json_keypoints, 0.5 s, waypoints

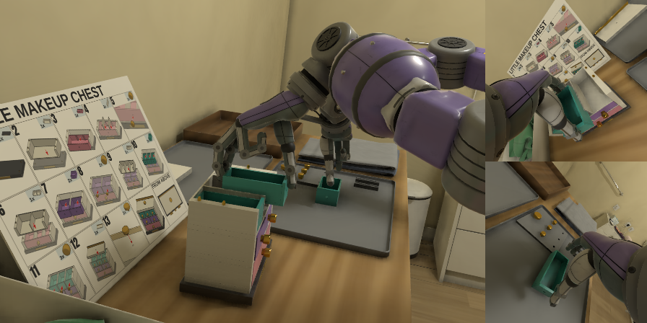R 567 -257 66, -18 1 -98, 2 -100 -1, 96, tips 15 -12 123, 24 106 124, 6 106 126, -10 41 66. L 658 128 169, -3 21 -98, -100 -7 1, 93, tips 15 9 124, 24 -99 126, 6 -100 126, -10 -43 56. Base. Camera 499 814 426, 24 -92 -32, -95 -28 9
{"right": {"points": [588.7, -257.5, 184.1, 566.1, -198.7, 66.6, 568.3, -314.7, 65.5], "thumb": [15.2, -12.2, 122.6], "index": [23.8, 106.4, 123.7], "middle": [6.5, 106.2, 125.7], "ring": [-10.1, 40.6, 65.6]}, "left": {"points": [660.9, 102.9, 286.7, 601.3, 124.5, 170.2, 714.1, 132.2, 168.8], "thumb": [14.9, 8.6, 123.9], "index": [23.6, -99.4, 125.5], "middle": [5.6, -99.6, 125.8], "ring": [-9.9, -42.8, 55.7]}, "base": [0.0, 0.0, 0.000]}

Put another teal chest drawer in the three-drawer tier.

{"right": {"thumb": [15.1, -12.2, 122.6], "index": [23.8, 106.8, 124.7], "middle": [6.4, 105.6, 125.6], "ring": [-10.2, 41.1, 65.3]}, "left": {"points": [661.4, 103.2, 274.4, 609.2, 125.3, 157.8, 707.1, 132.0, 156.5], "thumb": [14.9, -10.4, 126.9], "index": [23.6, -86.6, 127.5], "middle": [5.7, -91.6, 126.2], "ring": [-9.9, -41.9, 56.2]}, "base": [0.2, 0.0, 0.000]}
